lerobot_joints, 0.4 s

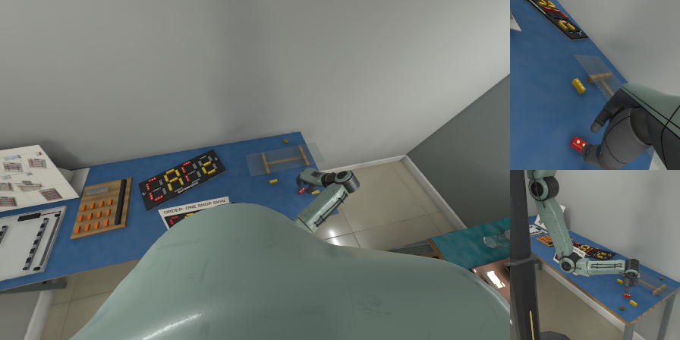R joints 64 15 90 39 -102 -80, 394 -360 56, 2 2 -100, 91 42 2, 12, tips 20 34 149, 20 78 150, 8 53 90, -13 48 79. Torso joints 698. Base. Camera 95 -19 863, 50 -13 -86, -26 -96 0
{"j1.pos": 64.5, "j2.pos": 14.8, "j3.pos": 90.5, "j4.pos": 39.4, "j5.pos": -101.9, "j6.pos": -79.9, "grip.pos": 10, "thumb_x.pos": 19.6, "thumb_y.pos": 34.2, "thumb_z.pos": 148.6, "index_x.pos": 20.4, "index_y.pos": 78.1, "index_z.pos": 150.3, "middle_x.pos": 8.2, "middle_y.pos": 52.7, "middle_z.pos": 89.6, "ring_x.pos": -13.3, "ring_y.pos": 48.4, "ring_z.pos": 79.4, "t1.pos": 698.1, "forward.pos": 0.0, "left.pos": 0.0, "turn_left.pos": 0.0}

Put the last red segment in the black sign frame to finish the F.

{"j1.pos": 64.6, "j2.pos": 14.4, "j3.pos": 86.3, "j4.pos": 38.5, "j5.pos": -98.1, "j6.pos": -83.1, "grip.pos": 10, "thumb_x.pos": 19.5, "thumb_y.pos": 34.4, "thumb_z.pos": 148.6, "index_x.pos": 20.5, "index_y.pos": 78.6, "index_z.pos": 150.2, "middle_x.pos": 7.4, "middle_y.pos": 52.2, "middle_z.pos": 89.2, "ring_x.pos": -13.3, "ring_y.pos": 48.3, "ring_z.pos": 79.0, "t1.pos": 698.1, "forward.pos": 0.0, "left.pos": 0.0, "turn_left.pos": 0.0}
